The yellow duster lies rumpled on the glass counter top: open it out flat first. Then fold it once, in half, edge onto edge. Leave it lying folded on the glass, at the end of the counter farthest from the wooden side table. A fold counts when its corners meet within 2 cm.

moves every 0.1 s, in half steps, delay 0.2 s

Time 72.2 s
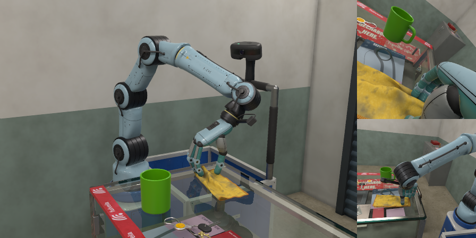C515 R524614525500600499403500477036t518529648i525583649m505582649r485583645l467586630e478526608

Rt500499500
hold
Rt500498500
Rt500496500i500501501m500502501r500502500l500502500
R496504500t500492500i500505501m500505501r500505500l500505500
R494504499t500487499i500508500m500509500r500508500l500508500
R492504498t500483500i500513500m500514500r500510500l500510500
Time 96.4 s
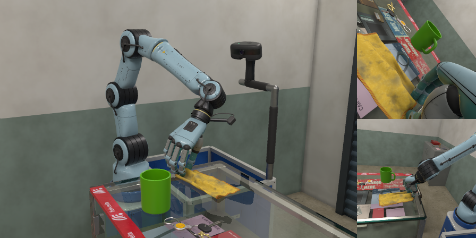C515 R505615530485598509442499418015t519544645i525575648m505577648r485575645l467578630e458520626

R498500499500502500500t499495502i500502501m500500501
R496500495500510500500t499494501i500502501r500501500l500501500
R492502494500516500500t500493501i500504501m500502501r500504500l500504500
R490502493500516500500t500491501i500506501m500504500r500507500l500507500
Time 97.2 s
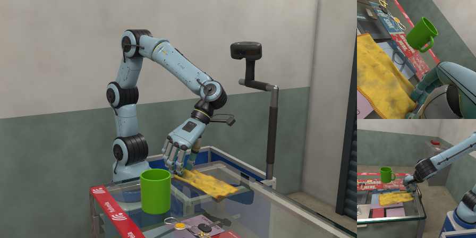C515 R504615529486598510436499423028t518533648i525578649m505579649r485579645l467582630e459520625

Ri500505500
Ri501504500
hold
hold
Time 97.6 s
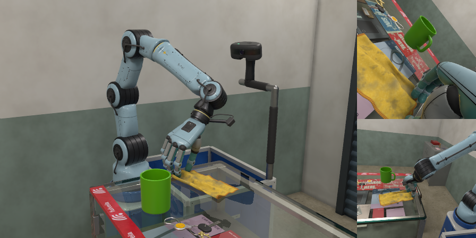C515 R504614529486599510434499425035t518529648i525583649m505582649r485583645l467585630e459520624

R500484500
R502468501t500502500i500501500m500498500r500498500l500498500
R505452507500502500500t500505500i500495500m500495500r500494500l500495500
R511448514t500509500i499491500m500492500r500491500l500492500
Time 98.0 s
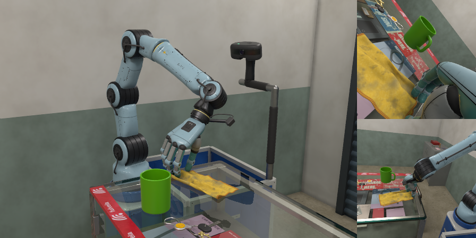C515 R503613529486598510434499425037t518529648i526586649m505582649r485583645l467585630e459520624

R518454527499504502500t500510500i500488500m500495500r500494500l500495500
R524464540499506502500t500504500i500490500m500495500r500494500l500495500
R527474543498506504500t500504500i500495500m500496500l500495500
R524480540499506502500m500499500
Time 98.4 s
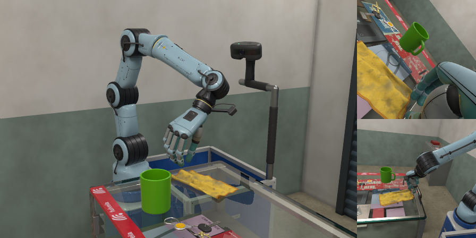C515 R506605533486598510432498426017t518539648i525574649m505575649r485574645l467578630e458519627

R516488526t501509497i500497498m500498499
R509494514t500500499i500499500m500499500
Rt500504499i500497500m500498500
Rt500506498i500496499m500497499
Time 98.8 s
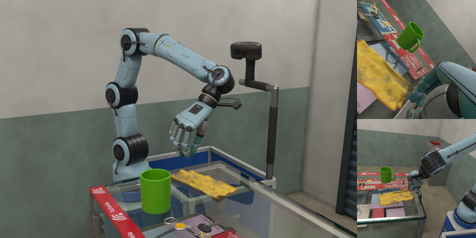C515 R509602538485598510431497428009t519544647i525570648m505572649r485572645l467574630e458519628

Rt501513496i499493497m500497498
Rt500495501i500502500m500501500
R497502496500496500500t499488503i500507502m500504501r500502500l500503500
R491506491500488500500
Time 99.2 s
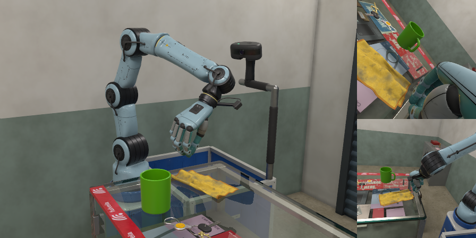C515 R509602538485598510430497428000t519551645i525566647m505569647r485572645l467573630e458519628

R482512482500478500500
R475516474500470500500
R473520470500464500500
R473520470498462499500
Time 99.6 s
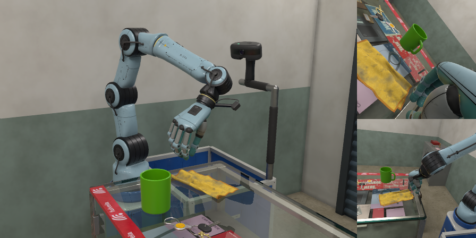C515 R507604535484598509438497421017t518538648i525573649m505573649r485574645l467576630e456519629

R477524475498468499500
R484526483498478499500
R492530489498488499500
R497534496
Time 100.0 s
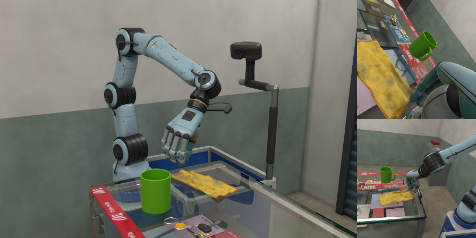C515 R503608531483598506454497411017t518538648i525573649m505573649r485574645l467576630e452519632

R500534500
R499530502
R500520500
hold
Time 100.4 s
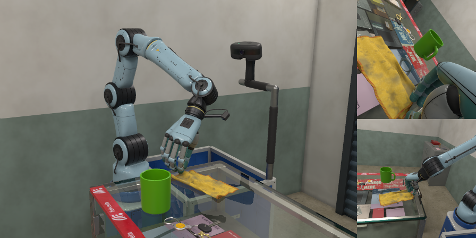C515 R503613530483598505456497410017t518538648i525573649m505573649r485574645l467576630e453520632

hold
hold
R502502501496500503500
R501502503494498503500
Ri500501500
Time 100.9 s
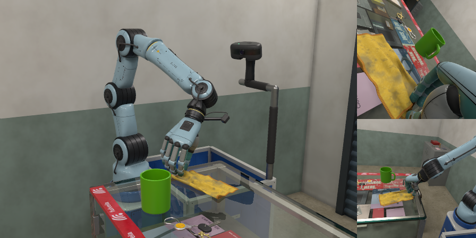C515 R503614530483599505456497410017t518538648i525573649m505573649r485574645l467576630e453520631

R499502502496500503500
R500502500
hold
hold
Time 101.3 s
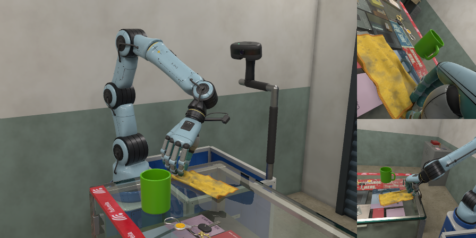C515 R503615530482598502457493410017t518538648i525573649m505573649r485574645l467576630e453520632

R500502500503500499500
Rt501498500i500502500m500502500r500502500l500502500
R496502498503504499500
R496502495503510499500t501497501i500502500m500502500r500502500
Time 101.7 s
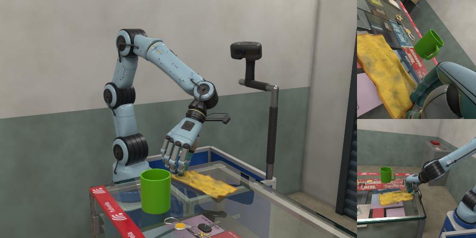C515 R503615530482598502456494410018t518538648i525574649m505573649r485574645l467577630e453520631

R496502495503512499500t500495501i500504500m500503500r500503500l500502500
R496502495501514498500t500495501
R496502495501512498500t500493500i500506500m500504500r500504500l500504500
R496502495500510500500
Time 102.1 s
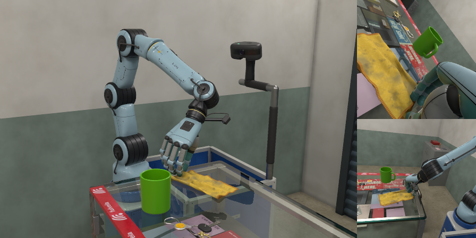C515 R502615530483598505451496413024t518535648i525577649m505577649r485577645l467579630e454520630

Rt501494500
R498502499500504500500
hold
Rt501498501i501500501
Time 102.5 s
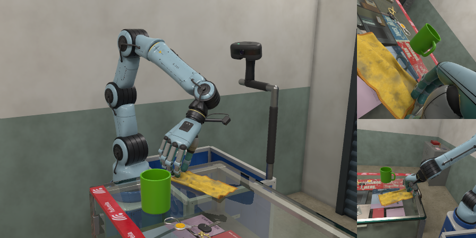C515 R502615529483598506447496415032t517530648i525581649m505579649r485580645l467582630e455520629

Rt501499501
hold
R500492500t501500500i500499500
R500474500
R503458499t500497500i500504500m500504500r500504500l500504500
R504450497500502500500t500494500i500507500m500507501r500507500l500507500
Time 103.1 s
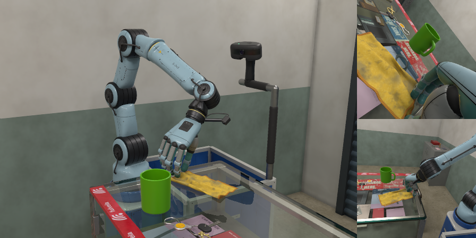C515 R501614529484598506447496416033t518530648i526581650m505579649r485580645l467582630e455520629

R506458497502510501500t500492500i500509500m500510501r500510500l500510500
R508474497502522501500t500490500i499510500m500511500r500511500l500511500
R512484495503532499500t500489500i499510500m500511500r500511499l501511500
R514492494501538498500t500489500i500511500m500511500r500511499l501511500
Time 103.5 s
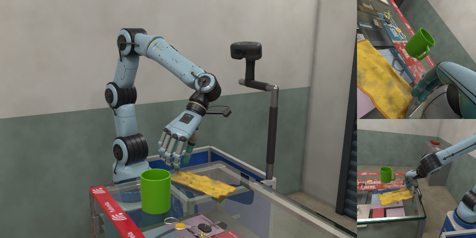C515 R502607529484598507444496417047t518523648i525588650m505588650r485589645l467591630e455519629

R514494494501538498500m500507500
R512498495502532501500r500504500
R509498496502522501500
hold
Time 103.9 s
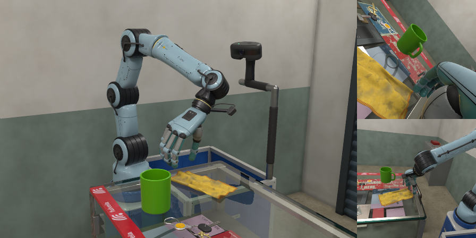C515 R504605528486599510428497431071t518512648i525600650m505600649r485601644l468604630e461520623

hold
hold
hold
R500518500
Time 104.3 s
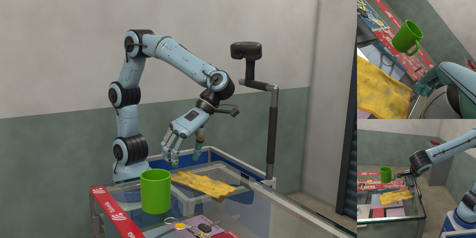C515 R505605528487598512423497436072t518511648i525600650m505600649r485601644l468604630e462520621

R500536500
R500548500
R499544502
R499536502
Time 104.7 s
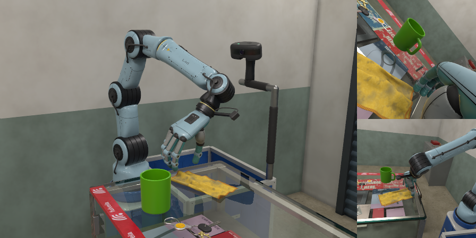C515 R505610528487598512423497436072t518511648i525600650m505600649r485601644l468604630e463521620

R498526499t500502500i500499500m500498500r500498500
R496516498i500500499m500499500l500497500
R496508498500498500500t500504500i500499500m500499500r500496500l500495500
R495502497t500502500i500499500m500497500l500499500
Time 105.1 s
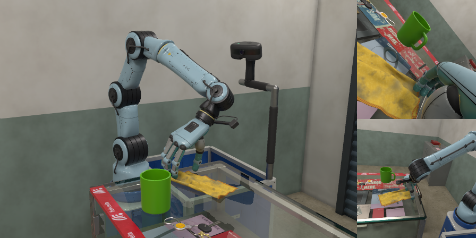C515 R505615527487598512423497436070t518512648i525600649m505599649r485600644l468603630e464522619

R495502497500496500500t500504500i500495500m500495500r500496500l500498500
R493502496500496500500t500504500r500497500l500497500
R492502498499496502500t500504500i500495500m500496500r500496500l500497500
R492502498499496502500t500504500i500496500m500497500r500496500l500497499
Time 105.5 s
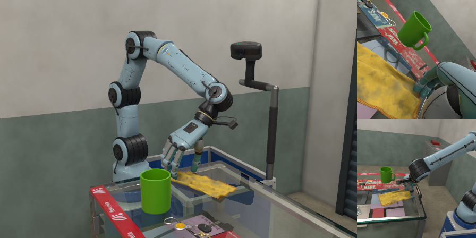C515 R504615527487598512424498434064t518514648i525596649m505595649r485596644l468599630e463522619

R495502497499496502500t500504500l500497499
R495502497t501500500i500499500
R496502498500498500500t501504500i500498500m500498500r500496500l499495500
Ri500498500r500494500l500494500
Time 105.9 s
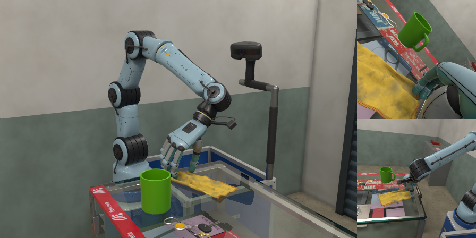C515 R503615526486598511426497433058t517516648i525592649m505592649r485592645l468595630e463521620

Ri500498500
Rt500504500i500497500m500498500r500496500l500496500
Rr500497500
Rt500504500m500497500l500498500
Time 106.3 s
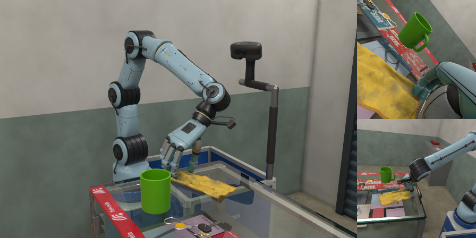C515 R503615526487598511426498433053t518519648i525589649m505590649r485586645l467588630e463521620

R498502499500498500500i500498500r500498500l500498500
R496502498500496500500t501504500i500497500m500497500r500498500l500497500
R494502499499494502500t501505499m500497499r500497500
R494502499499494502500i500497499r500497500l500497500
R494502499499494502500t500504500i500497500m500497500r500497500
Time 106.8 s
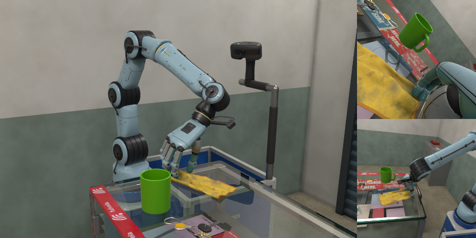C515 R503615526487598511427498431047t518522648i525587649m505587649r485583644l467585630e462521620

R495502497500494500500t500503500l500498500
R495502497500492500500
Rt500504500i500498500m500498500r500498500l500497500
R498502499497496501500t500502500r500498500
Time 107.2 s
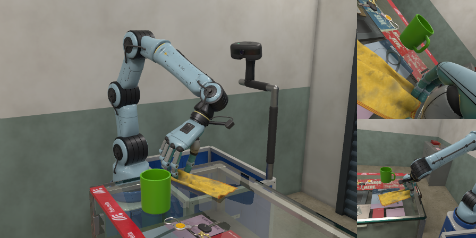C515 R502615526486598511430498429040t518526648i525583649m505583649r485580644l467583630e461521621

Rm500498500r500498500l500497500
Ri500499500m500498500r500498500
Rr500498500l500498500
hold
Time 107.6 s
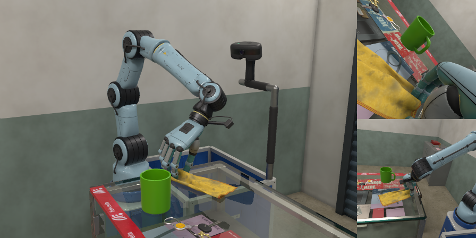C515 R501615525485598510431497427036t517527648i525581649m505581649r485577644l467579630e461521622

R499500502
R499490502t500499500i500502500m500502500r500503500l500503501
R499476502t500496500i500506500m500506500r500510501l500510501
R501458503t500494500i500508500m500509500r500512500l500513500
R502446505r500511500l501511499
R503444508
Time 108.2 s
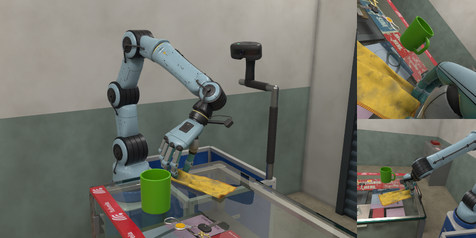C515 R501613526485598509431497427039t517526648i525583649m505582649r485580645l467582631e460521623

R503450506l500502500
R502466505
hold
hold
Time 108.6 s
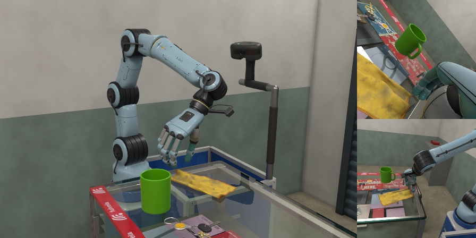C515 R502604527485599509431497427050t517522648i525589649m505589649r485590645l467593630e458519625

R500498500
hold
hold
R495484513499498497500t500497500i500504500m500504500r500503500l500503500
R489468530498496495500t500493500i500507500m500507500r500507500l500507500
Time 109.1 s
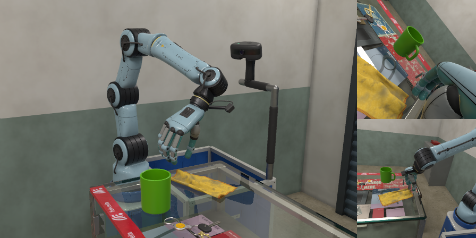C515 R502602527485598509431497427050t517521648i525589649m505589649r485590645l467593630e458519625

R482446552496492491500t500490500i500510500m500510500r500510500l500510500
R478434565494490490500t500489500i500511500m500511500r500511500l501507500
R475422575493490487500t500489500i500511500m500511500r500511500l501507499
R474420577493490487500t500489500i500511500m500511500r500511500l501507498
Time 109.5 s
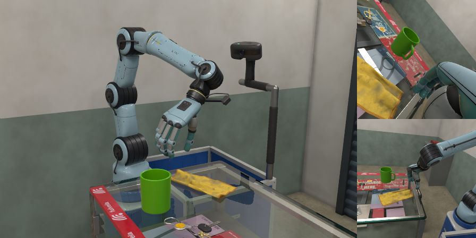C515 R499595534489599507434498425070t517512648i525600649m505600649r485600645l467603630e450518634

R474422577494490486500t501489500i500511500m500511500r500511500l500509497
R475426570493490487500t501488500i500511500m500511500r500511500l500509497
R480440557497492489500t500488500i500511500m500511500r500511500l500509497
R485456542497494492500t500489499i500509500m500511500r500511500l499509496
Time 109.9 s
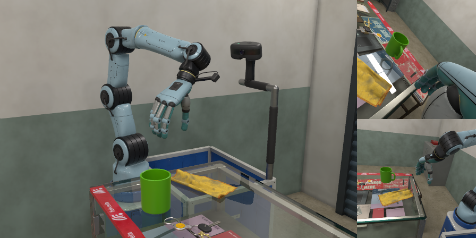C515 R495582546497600501439499421099t518498648i525614649m505614649r485615645l468613627e436518649

R492474525i500506499l499507496
hold
hold
hold
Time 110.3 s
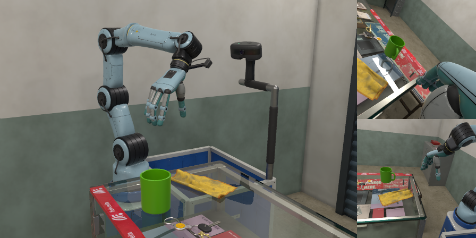C515 R494576552500600500441500420114t518487647i525622649m505624649r485625645l467620624e430519654

hold
hold
hold
hold
